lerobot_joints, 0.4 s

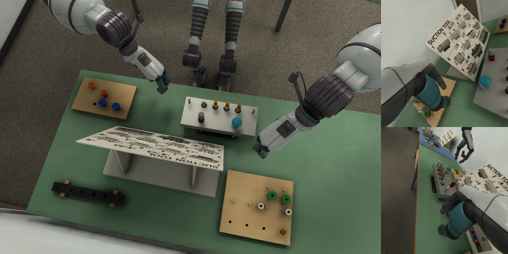R joints 123 68 -80 133 88 -59 8, 576 -147 900, 0 0 -100, 53 85 0, 32, tips 21 32 153, 34 84 155, 9 85 154. L joints -27 119 68 104 103 -51 0, 772 263 965, 0 -1 -100, -76 65 -1, 11, tips 21 -36 153, 23 -80 155, 9 -55 92. Torso joints 277. Base. Camera 1052 104 1772, -35 -10 -93, -19 98 -3
{"right_j1.pos": 122.9, "right_j2.pos": 67.5, "right_j3.pos": -80.4, "right_j4.pos": 132.5, "right_j5.pos": 88.5, "right_j6.pos": -58.9, "right_j7.pos": 8.1, "right_grip.pos": 27, "right_thumb_x.pos": 21.1, "right_thumb_y.pos": 32.0, "right_thumb_z.pos": 153.5, "right_index_x.pos": 33.6, "right_index_y.pos": 84.2, "right_index_z.pos": 154.8, "right_middle_x.pos": 9.0, "right_middle_y.pos": 84.8, "right_middle_z.pos": 154.0, "left_j1.pos": -26.8, "left_j2.pos": 118.8, "left_j3.pos": 67.8, "left_j4.pos": 104.1, "left_j5.pos": 103.2, "left_j6.pos": -51.0, "left_j7.pos": -0.3, "left_grip.pos": 9, "left_thumb_x.pos": 21.5, "left_thumb_y.pos": -36.0, "left_thumb_z.pos": 153.3, "left_index_x.pos": 23.4, "left_index_y.pos": -79.8, "left_index_z.pos": 154.8, "left_middle_x.pos": 8.9, "left_middle_y.pos": -54.6, "left_middle_z.pos": 92.2, "t1.pos": 276.7, "forward.pos": 0.0, "left.pos": 0.0, "turn_left.pos": 0.0}

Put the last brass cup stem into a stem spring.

{"right_j1.pos": 122.8, "right_j2.pos": 67.5, "right_j3.pos": -80.5, "right_j4.pos": 132.5, "right_j5.pos": 88.4, "right_j6.pos": -58.9, "right_j7.pos": 8.1, "right_grip.pos": 27, "right_thumb_x.pos": 21.3, "right_thumb_y.pos": 32.0, "right_thumb_z.pos": 153.5, "right_index_x.pos": 33.6, "right_index_y.pos": 84.1, "right_index_z.pos": 154.9, "right_middle_x.pos": 9.1, "right_middle_y.pos": 84.8, "right_middle_z.pos": 154.0, "left_j1.pos": -30.4, "left_j2.pos": 123.4, "left_j3.pos": 68.2, "left_j4.pos": 90.6, "left_j5.pos": 108.4, "left_j6.pos": -50.7, "left_j7.pos": -9.3, "left_grip.pos": 9, "left_thumb_x.pos": 21.5, "left_thumb_y.pos": -36.1, "left_thumb_z.pos": 153.3, "left_index_x.pos": 23.1, "left_index_y.pos": -80.7, "left_index_z.pos": 154.6, "left_middle_x.pos": 8.9, "left_middle_y.pos": -54.6, "left_middle_z.pos": 92.4, "t1.pos": 277.2, "forward.pos": 0.0, "left.pos": 0.0, "turn_left.pos": 0.0}
